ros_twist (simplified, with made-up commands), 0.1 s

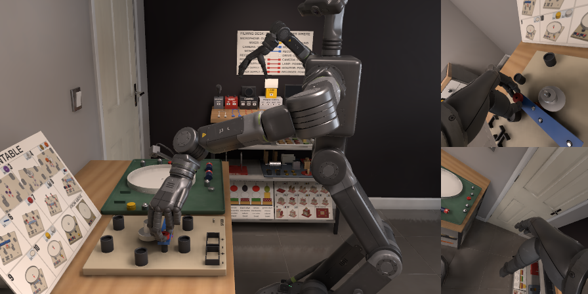R 304 -329 354, 0 0 -100, 100 0 0, 96, tips 15 -12 123, 21 106 124, 4 106 125, -13 107 122, -28 104 102. L 359 617 72, 0 1 -100, -22 -97 -1, 16, tips 15 -30 124, 24 -62 125, 6 -61 125, -10 -43 56, -22 -41 51. Base. Camera 40 1368 524, 23 -93 -28, -97 -24 1

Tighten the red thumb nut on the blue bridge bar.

right_twist: {linear: {x: 0.000, y: 0.000, z: 0.000}, angular: {x: 0.00, y: 0.00, z: 0.00}}
right_gripper: {position: 0.096}
right_thumb: {thumb_x: 0.000, thumb_y: 0.000, thumb_z: 0.000}
right_index: {index_x: 0.000, index_y: 0.000, index_z: 0.000}
right_middle: {middle_x: 0.000, middle_y: 0.000, middle_z: 0.000}
right_ring: {ring_x: 0.000, ring_y: 0.000, ring_z: 0.000}
right_little: {little_x: 0.000, little_y: 0.000, little_z: 0.000}
left_twist: {linear: {x: 0.005, y: 0.002, z: 0.003}, angular: {x: -0.04, y: 0.00, z: -0.72}}
left_gripper: {position: 0.002}
left_thumb: {thumb_x: 0.000, thumb_y: 0.000, thumb_z: 0.000}
left_index: {index_x: 0.000, index_y: 0.000, index_z: 0.000}
left_middle: {middle_x: 0.000, middle_y: 0.000, middle_z: 0.000}
left_ring: {ring_x: 0.000, ring_y: 0.000, ring_z: 0.000}
left_little: {little_x: 0.000, little_y: 0.000, little_z: 0.000}
cmd_vel: {linear: {x: 0.000, y: 0.000}, angular: {z: 0.00}}
